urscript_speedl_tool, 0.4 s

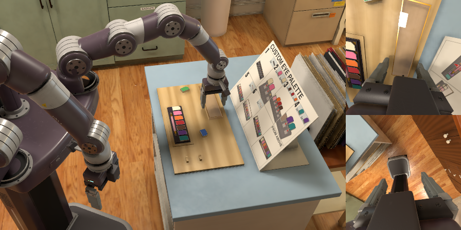R -181 907 578, 0 100 0, -36 0 -93, 94. L 169 1104 1118, 0 100 0, 98 0 19, 76. Base. Camera 1153, 0 73 69, 100 0 0

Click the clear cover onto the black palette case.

speedl(in_tool([0.000, 0.000, 0.000, 0.00, 0.00, 0.00]), a=5) # right
rq_move(0) # right
speedl(in_tool([0.000, -0.001, 0.047, 0.00, 0.00, 0.02]), a=5) # left
rq_move(50) # left
set_base([0.000, 0.000, 0.000])
